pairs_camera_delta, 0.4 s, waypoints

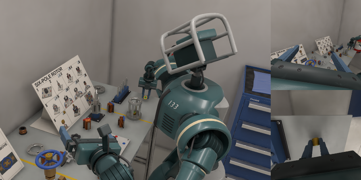R 65 40 1806, -12 84 53, 98 18 -5, 23. L -144 115 796, -49 -41 77, 82 8 56, 110. Base. Camera 948, 9 -87 -49

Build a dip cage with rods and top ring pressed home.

R: position x=+1 y=-1 z=-1 rotation rx=-15.9 ry=-0.9 rz=+2.6 grip=-23 | L: position x=+0 y=+0 z=+0 | base forward=+0 left=+0 turn_left=+0.0
